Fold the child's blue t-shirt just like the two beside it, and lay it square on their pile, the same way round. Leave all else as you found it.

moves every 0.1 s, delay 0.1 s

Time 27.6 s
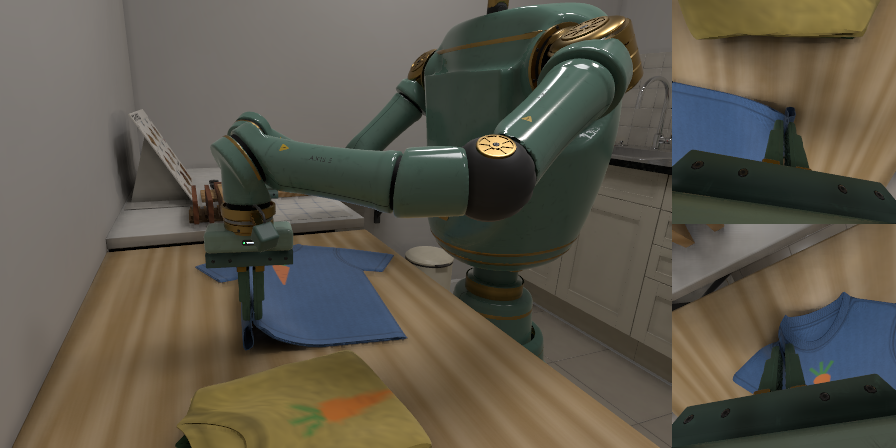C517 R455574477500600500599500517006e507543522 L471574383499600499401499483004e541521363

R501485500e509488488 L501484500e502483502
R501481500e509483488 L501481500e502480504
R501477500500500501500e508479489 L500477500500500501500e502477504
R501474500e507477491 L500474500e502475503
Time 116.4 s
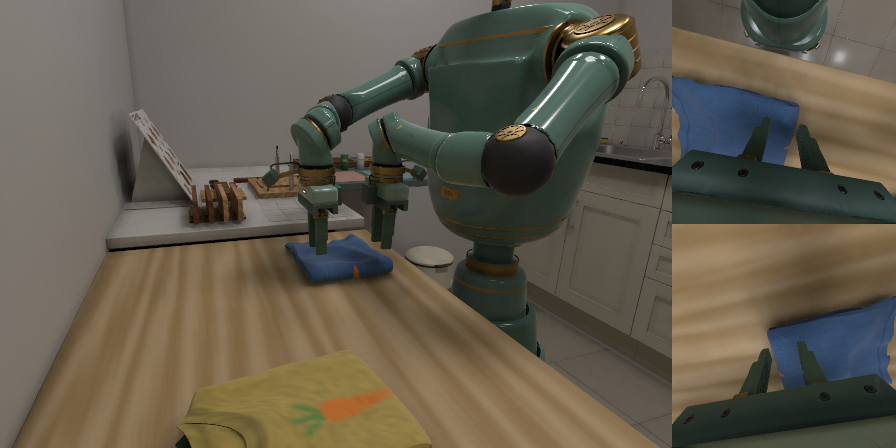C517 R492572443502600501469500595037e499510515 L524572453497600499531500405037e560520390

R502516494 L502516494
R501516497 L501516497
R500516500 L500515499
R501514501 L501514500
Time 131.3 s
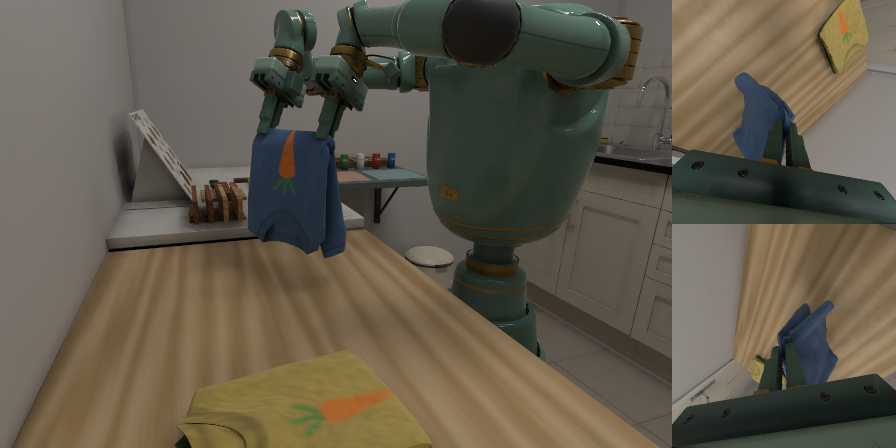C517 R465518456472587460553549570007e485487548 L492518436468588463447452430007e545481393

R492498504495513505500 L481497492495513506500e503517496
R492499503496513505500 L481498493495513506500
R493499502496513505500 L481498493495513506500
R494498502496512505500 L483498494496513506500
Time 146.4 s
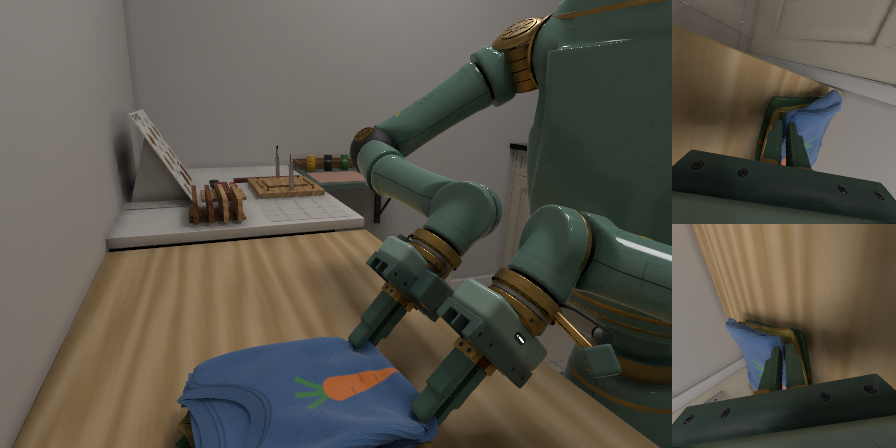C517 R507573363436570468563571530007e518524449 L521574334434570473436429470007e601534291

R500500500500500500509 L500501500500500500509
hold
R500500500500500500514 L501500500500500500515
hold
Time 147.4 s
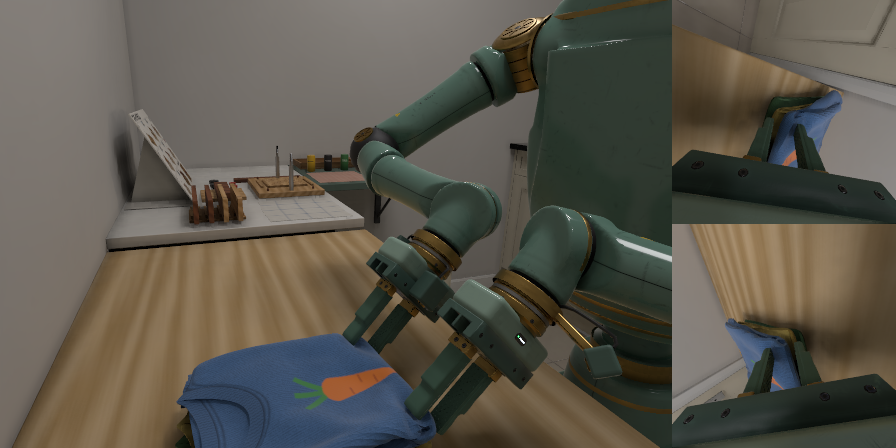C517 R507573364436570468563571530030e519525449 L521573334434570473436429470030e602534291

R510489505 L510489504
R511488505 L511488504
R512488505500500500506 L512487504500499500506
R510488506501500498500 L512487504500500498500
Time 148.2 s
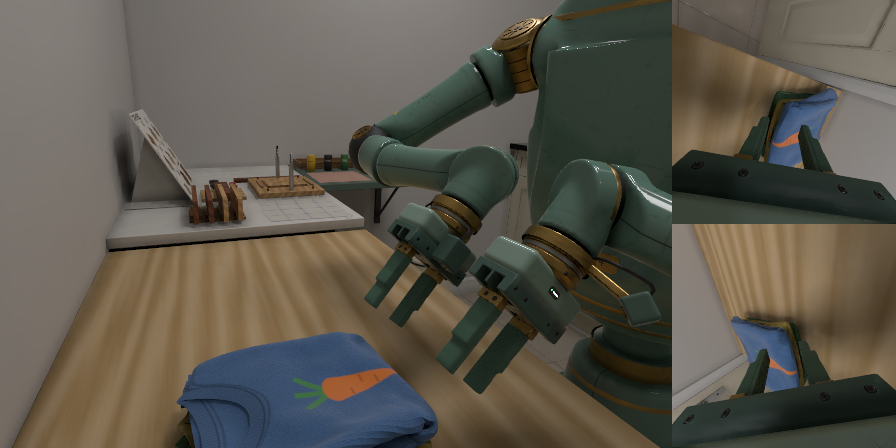C517 R515563369442576471569565532048e517523451 L530563337440576476431435468048e603535291

R499482506504500491506 L503482498504500491506
R496480507505500490500 L502481495505499489500
R495479507505500489506 L501479492505499489506
R494476508505500488500 L501477490505500488500
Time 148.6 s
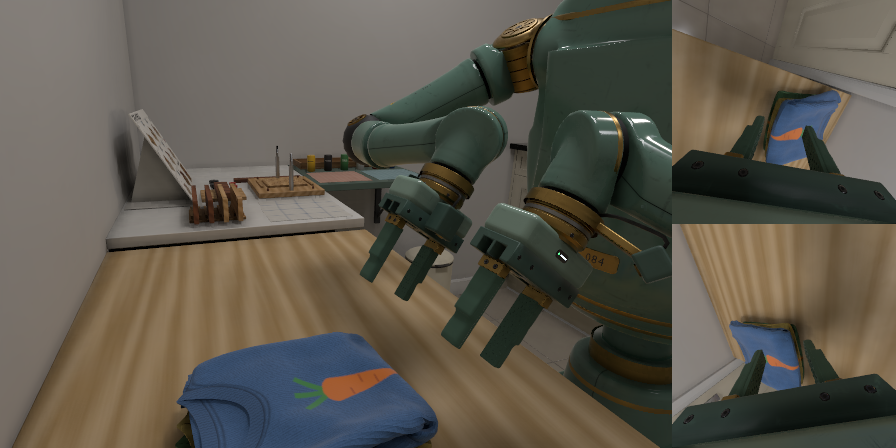C517 R514556372451584475576555536054e515518452 L531556336449584480424446464054e600533291

R493474509506500487500 L501475488505500487500
R495481506504500491500 L501482491504500490500
R498491503502501496500 L501492496
hold
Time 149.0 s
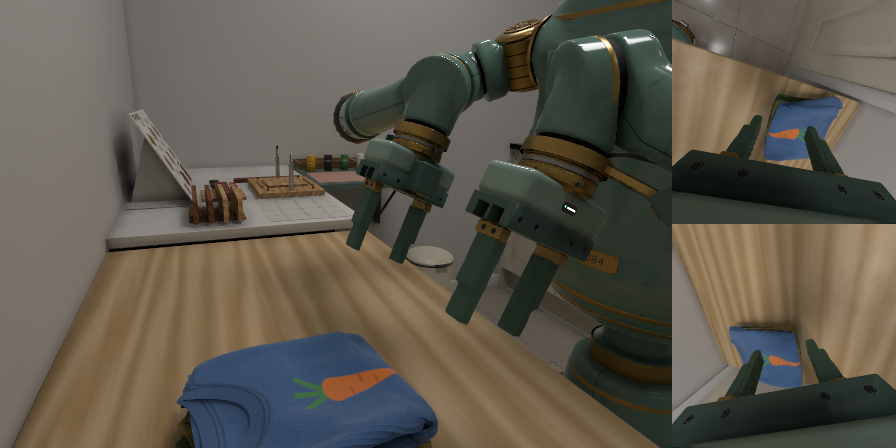C517 R512546375466592482584538539060e510508453 L532547332464593487416462461060e594523287

R500500500500500500500
hold
hold
R501494503500500500508 L503494499500500500508
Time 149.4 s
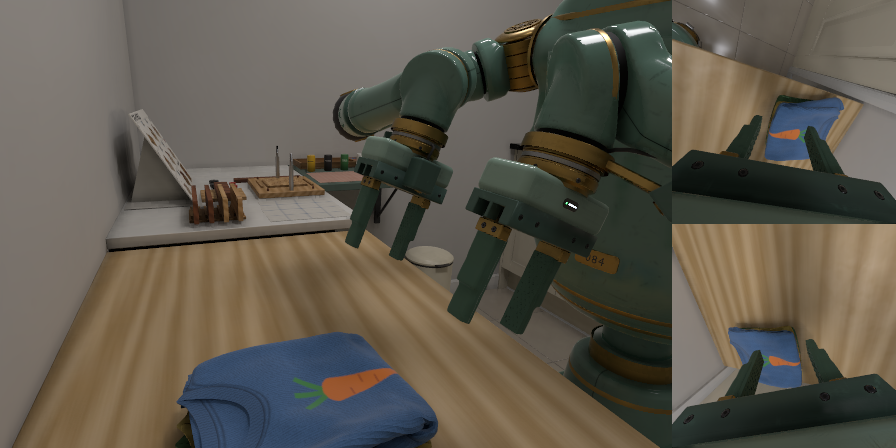C517 R512546375466592482584538539060e510508453 L532547332464593487416462461060e594523287

R501489506500500500520 L506489498500500500520
R502485507 L508485497
R502484508500500500512 L509484496500500500512
R502482509 L509483495
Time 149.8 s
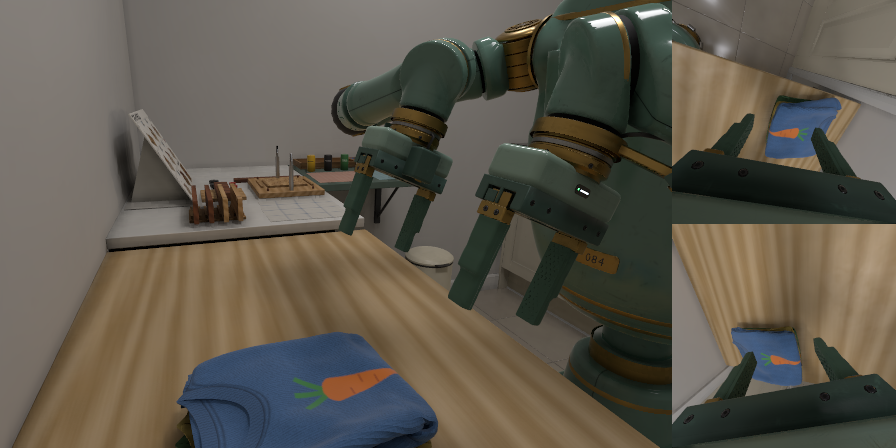C517 R512543377466592482584538539080e509505454 L534543331464592487416462461080e594520284

R502482509500500500508 L509483495500500500508
R502484508 L508485496
R502488507 L507488497
R502493504 L504493498
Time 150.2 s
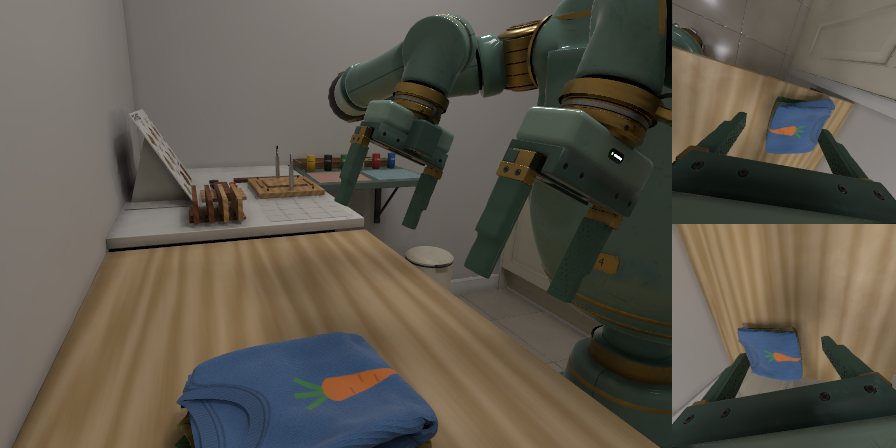C517 R513535381466592482584538539100e508498458 L538535329464592487416462461100e594511279

hold
hold
hold
hold
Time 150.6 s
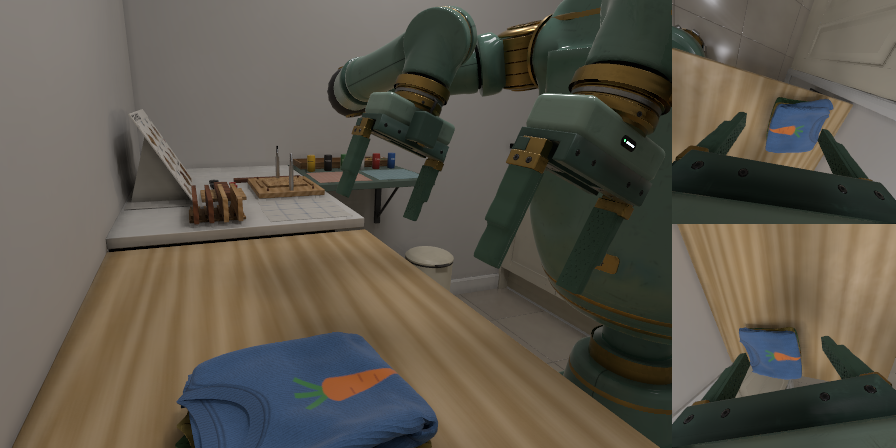C517 R513534381466592482584538539100e508497458 L538534328464592487416462461100e594510278

hold
hold
hold
hold
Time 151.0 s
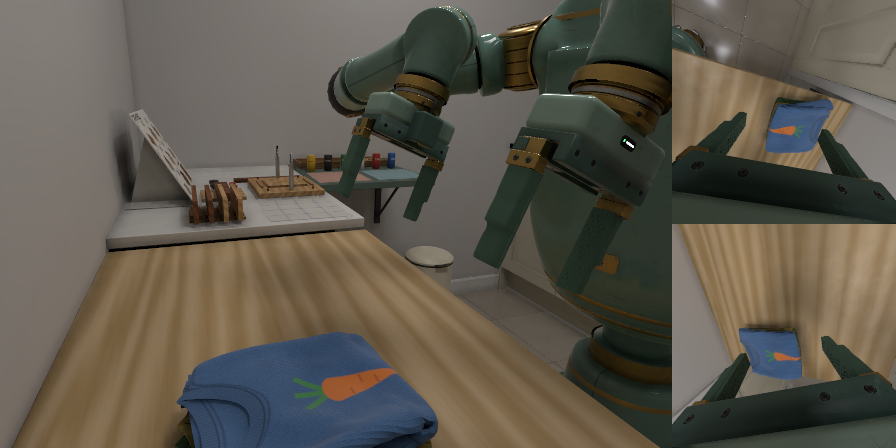C517 R513534381466592482584538539100e508497458 L538534328464592487416462461100e594510279

hold
hold
hold
hold
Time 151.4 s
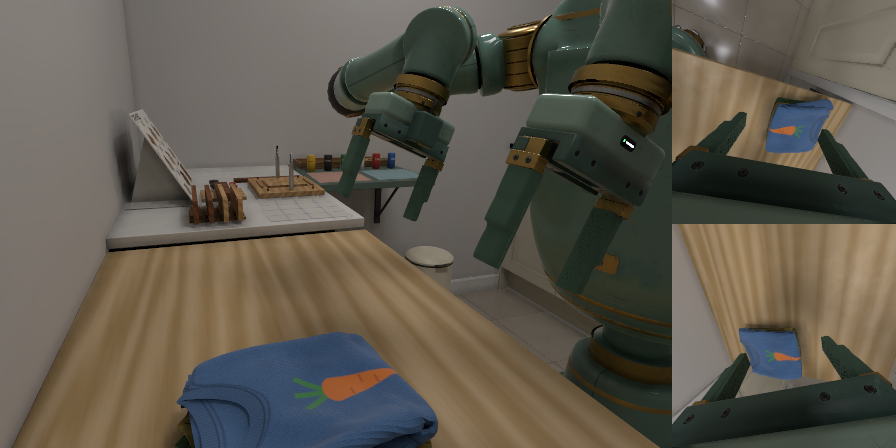C517 R513534381466592482584538539100e508497458 L538534328464592487416462461100e594510279

done
